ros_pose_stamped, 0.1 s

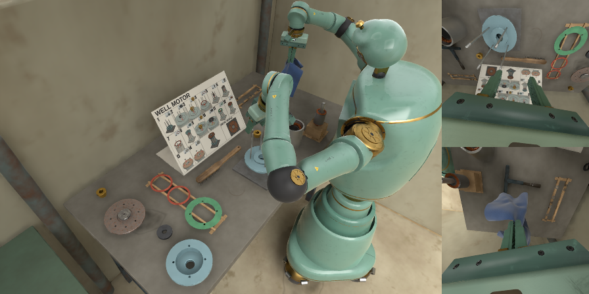R 447 -282 294, 0 0 -100, 99 13 0, 2. L 407 239 303, 31 -15 -94, 42 91 0, 55. Base. Camera 158 962 952, 34 -63 -70, -89 -46 -1
right_pose: {position: {x: 0.4470, y: -0.2815, z: 0.2936}, orientation: {x: 0.658, y: 0.753, z: -0.002, w: 0.000}}
right_gripper: {position: 0.0022}
left_pose: {position: {x: 0.4075, y: 0.2390, z: 0.3028}, orientation: {x: 0.213, y: 0.961, z: -0.041, w: 0.171}}
left_gripper: {position: 0.0552}
base: {forward: 0.0000, left: 0.0000, turn_left: 0.000}

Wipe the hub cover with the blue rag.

right_pose: {position: {x: 0.4470, y: -0.2816, z: 0.2936}, orientation: {x: 0.657, y: 0.754, z: -0.002, w: 0.000}}
right_gripper: {position: 0.0000}
left_pose: {position: {x: 0.4075, y: 0.2389, z: 0.3028}, orientation: {x: 0.213, y: 0.961, z: -0.040, w: 0.171}}
base: {forward: 0.0001, left: 0.0000, turn_left: 0.000}
